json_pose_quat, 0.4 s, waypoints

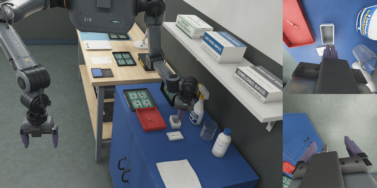R 575 -223 168, 0 0 -100, 0 -100 0, 94. L 320 423 84, 0 0 -100, 20 98 0, 6. Base. Camera 1258 -21 900, -80 18 -57, 13 98 13
{"right": {"position": [0.575, -0.223, 0.168], "rotation": [0.000, -1.000, 0.000, 0.001], "gripper": 0.094}, "left": {"position": [0.320, 0.423, 0.084], "rotation": [0.002, 0.102, 0.995, 0.000], "gripper": 0.006}, "base": [0.000, 0.000, 0.000]}

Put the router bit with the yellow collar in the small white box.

{"right": {"rotation": [0.000, -1.000, 0.000, 0.000]}, "left": {"position": [0.288, 0.416, 0.068], "rotation": [0.000, -0.002, 1.000, -0.002], "gripper": 0.000}}
